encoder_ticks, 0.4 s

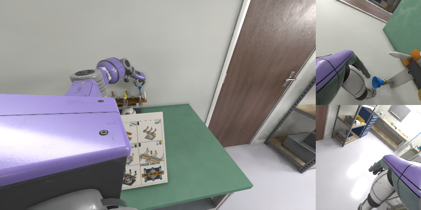R joints 45 110 21 99 103 -92 23, 380 -438 475, 0 0 -100, 98 -18 0, 96, tips 15 -12 123, 21 106 124, 4 106 125, -13 107 122. L joints 100 94 -72 43 109 -46 -74, 351 833 225, 7 56 -83, -100 8 -2, 16, tips 15 -25 124, 15 -68 126, 7 -44 74, -10 -40 66. Torso joints 431. Base. Head 63 32. Camera 127 80 516, 39 76 -52, 89 -45 0
2565,3299,2286,3169,3224,1007,2310,96,15,-12,123,21,106,124,4,106,125,-13,107,122,3191,3114,1226,2540,3291,1522,1201,16,15,-25,124,15,-68,126,7,-44,74,-10,-40,66,431,0,0,2048,2766,2407

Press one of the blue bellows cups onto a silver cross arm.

2565,3299,2286,3169,3224,1006,2310,96,15,-12,123,21,106,124,4,106,125,-13,107,122,3189,3114,1221,2538,3304,1526,1194,2,15,-35,124,16,-58,126,6,-44,74,-10,-40,66,431,0,0,2048,2764,2407
